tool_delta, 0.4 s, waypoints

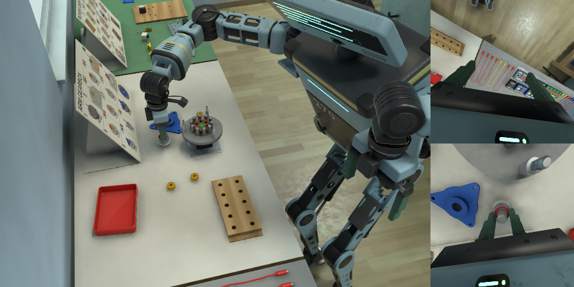R -217 1023 1136, 1 100 0, 23 0 -97, 30. L 280 673 560, 0 100 0, 49 0 -87, 110. Base. Camera 1894, -2 69 73, 100 4 0

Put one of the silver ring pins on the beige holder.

R500500489 L500500500 B500500500
